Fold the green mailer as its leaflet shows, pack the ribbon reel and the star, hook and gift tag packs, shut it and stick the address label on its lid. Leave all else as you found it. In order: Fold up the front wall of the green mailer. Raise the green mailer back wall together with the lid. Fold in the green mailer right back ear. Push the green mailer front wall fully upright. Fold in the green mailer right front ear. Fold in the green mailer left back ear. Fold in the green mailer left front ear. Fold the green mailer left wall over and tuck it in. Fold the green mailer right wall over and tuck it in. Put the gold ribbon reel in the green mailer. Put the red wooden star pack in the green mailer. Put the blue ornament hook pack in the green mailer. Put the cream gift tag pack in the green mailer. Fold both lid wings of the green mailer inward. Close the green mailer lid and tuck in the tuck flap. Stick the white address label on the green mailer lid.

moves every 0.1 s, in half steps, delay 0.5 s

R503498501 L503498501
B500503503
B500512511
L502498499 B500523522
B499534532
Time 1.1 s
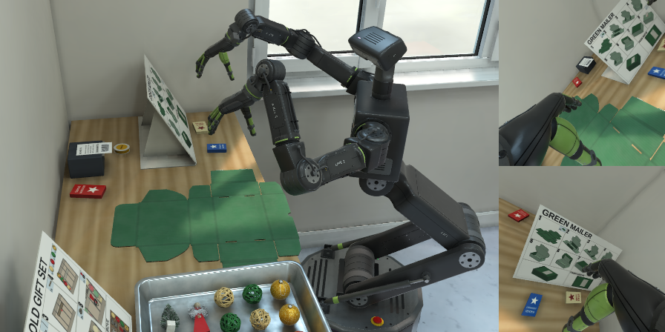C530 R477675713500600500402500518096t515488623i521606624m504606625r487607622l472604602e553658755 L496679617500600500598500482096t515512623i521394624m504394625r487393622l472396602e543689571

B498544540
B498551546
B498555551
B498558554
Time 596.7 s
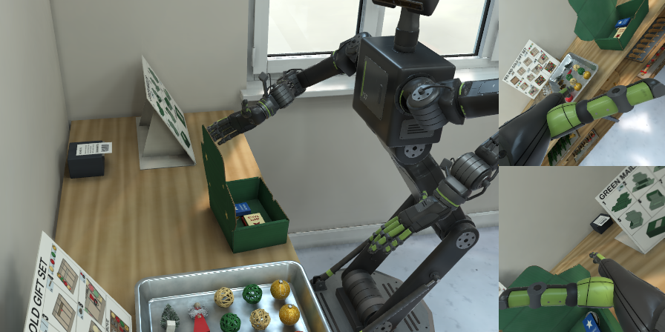C530 R494688623473533409411527536096t608484566i526641599m504644611r482645597l462623585e545688728 L601694503508599487600492500096t622499532i526359599m504356611r482355598l462379588e679608539

Rt504505483 L436518550512494496500
Rt502503485 L436520555513492500500
Rt501500490 L438522563514488502500e444526461
L436520568515486504500e445530463
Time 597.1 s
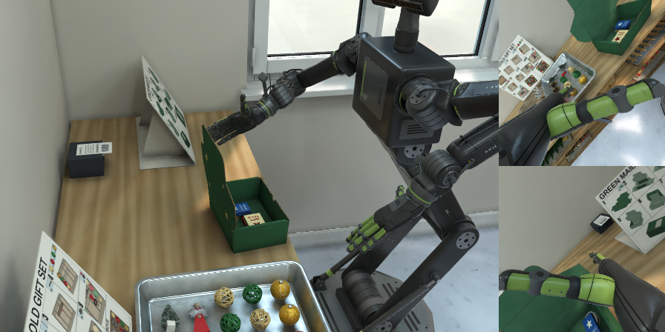C530 R494688623473533409411527536096t617493551i526641599m504644611r482645597l462623585e545688728 L589696509515599493599485501096t622499532i526359599m504356611r482355598l463379588e669607530

L436518573519484506500e448540463
L438514574521482510500e454546467
L442512576523480511500e459550471
L444508575526476512500e461556477
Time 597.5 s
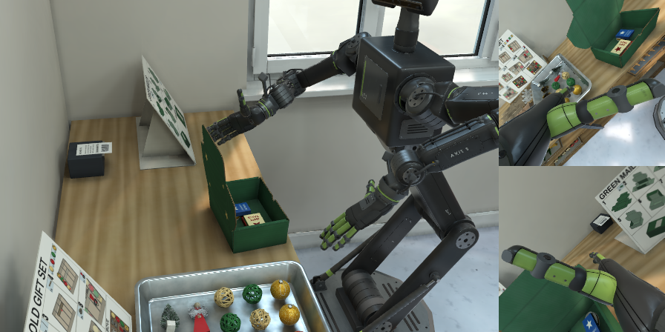C530 R494688623473533410411527537096t622503535i526641599m504644611r482645597l462623585e545688728 L575701520518598503598482505096t622499532i526359599m504356611r483355598l463379588e658611520

L447502572529472512500e468560480
L447492569530470516500e474566484
L449486564533470517500
L453482553533468517500
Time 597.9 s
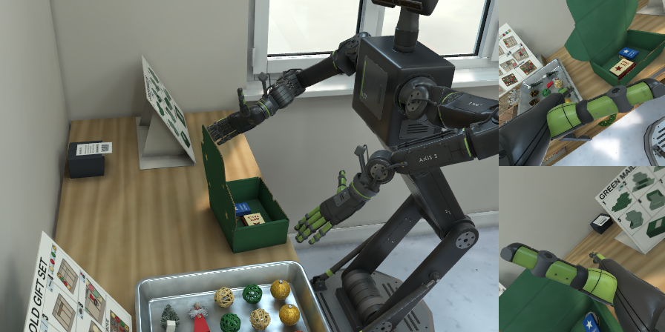C530 R494688623473533410411527537096t623503533i526641599m504644611r482645597l462623585e545688728 L561705536512597519598485515096t622499532i526359599m504356611r483355598l463379588e646619513

L456478542533464517500
Re498500501 L461472529536462518500e499562503
L465468520536462518500
L469466509539460519500e516566510
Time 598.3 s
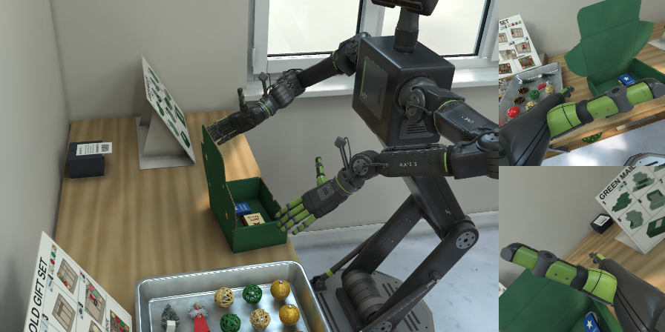C530 R494688623473533409411527536096t623503533i526641599m504644611r482645597l462623585e545688728 L548705552496591541594489532096t622499532i526359599m504356611r483355598l463379588e639633508

L474464497536462518500
L481468489533464517500
L486468485528466515500e519548515
L490472480527468513500e519536515
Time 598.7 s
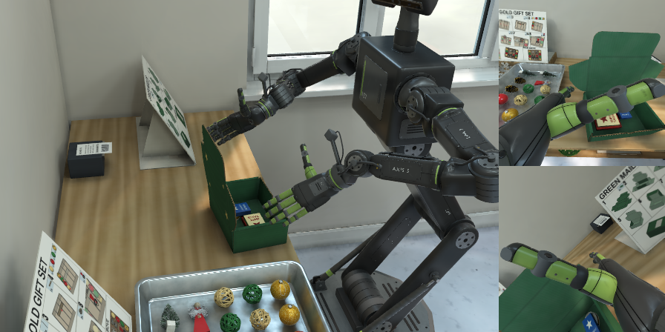C530 R494688623473533409411527536096t623503533i526641599m504644611r482645597l462623585e545687728 L539701560477579556586490550096t622499532i526359599m504356611r483355598l463379588e637647507

R501498502 L494474479524472512500e519532515
L497478477520476512500e519528515
L499480480517480512500e517524512
L501482484513484509500
